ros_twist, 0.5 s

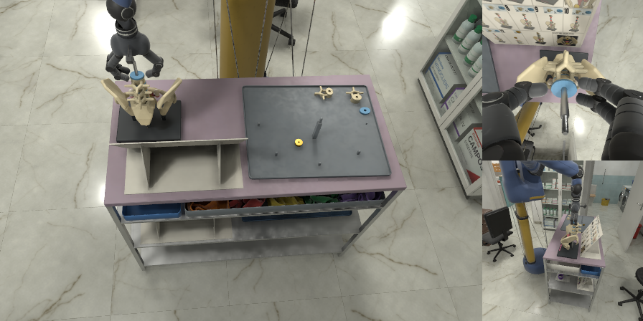R 180 -825 1175, 2 -1 -100, -62 -78 -1, 48, tips 0 -36 160, 15 34 161, -15 35 160. Base. Camera 1012 -1221 2159, -34 38 -86, 67 74 6

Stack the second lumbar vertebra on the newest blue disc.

twist: {linear: {x: -0.003, y: -0.001, z: 0.110}, angular: {x: 0.00, y: 0.00, z: 0.00}}
gripper: {position: 0.049}
thumb: {thumb_x: 0.000, thumb_y: 0.000, thumb_z: 0.000}
index: {index_x: 0.000, index_y: 0.000, index_z: 0.000}
middle: {middle_x: 0.000, middle_y: 0.000, middle_z: 0.000}
cmd_vel: {linear: {x: 0.000, y: 0.000}, angular: {z: 0.000}}
